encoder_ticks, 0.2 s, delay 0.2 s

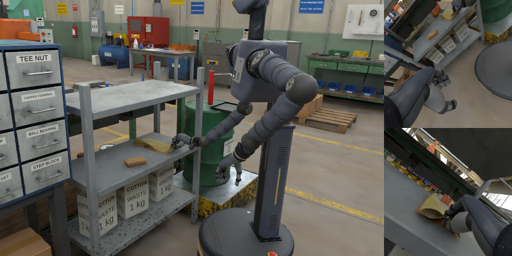R joints -21 12 -11 76 -100 -51 129, 383 -375 646, 54 -43 -72, 56 -45 69, 1, tips 15 36 125, 22 54 126, 4 51 126, -12 48 122, -28 50 110. L joints 35 88 -106 128 -9 -16 53, 204 299 752, -6 8 -99, -64 76 10, 44, tips 15 -17 124, 21 -76 125, 4 -76 125, -12 -77 122, -28 -79 109. Torso joints 722. Camera 561 1457 1375, -15 -94 -31, -99 15 4
1812,2189,1921,2917,909,1465,3520,1,15,36,125,22,54,126,4,51,126,-12,48,122,-28,50,110,2449,3053,836,3502,1944,1863,2646,44,15,-17,124,21,-76,125,4,-76,125,-12,-77,122,-28,-79,109,722

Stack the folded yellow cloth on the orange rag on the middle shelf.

1811,2191,1928,2931,918,1473,3506,33,15,23,124,21,71,126,4,70,125,-13,69,122,-29,70,110,2449,3054,836,3502,1944,1864,2646,44,15,-17,124,21,-76,125,4,-76,125,-12,-77,122,-28,-79,109,722
